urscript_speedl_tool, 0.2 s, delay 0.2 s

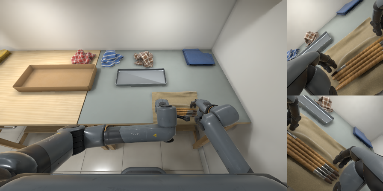R 286 606 314, 0 100 3, 0 -3 100, 80, tips 17 -4 123, 28 92 125, 6 93 124, -13 40 67. L 103 605 315, 0 100 2, 0 2 -100, 79, tips 17 3 123, 28 -93 125, 6 -93 125, -13 -41 67. Base. Head 0 54. Camera 629, 0 81 58, 100 0 0

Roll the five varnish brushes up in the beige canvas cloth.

speedl(in_tool([0.002, -0.067, -0.015, -0.52, 0.00, 0.00]), a=5) # right
rq_move(90) # right
set_thumb([0.000, 0.018, -0.004]) # right
set_index([-0.001, -0.013, 0.000]) # right
set_middle([0.000, -0.017, 0.000]) # right
set_ring([0.001, 0.006, 0.001]) # right
speedl(in_tool([0.001, 0.080, -0.016, 0.49, 0.00, 0.00]), a=5) # left
rq_move(85) # left
set_thumb([0.000, -0.013, -0.002]) # left
set_index([-0.001, 0.013, 0.000]) # left
set_middle([0.000, 0.013, 0.000]) # left
set_ring([0.000, 0.000, 0.000]) # left
set_base([0.000, 0.000, 0.00])
set_head([0.00, 0.00])
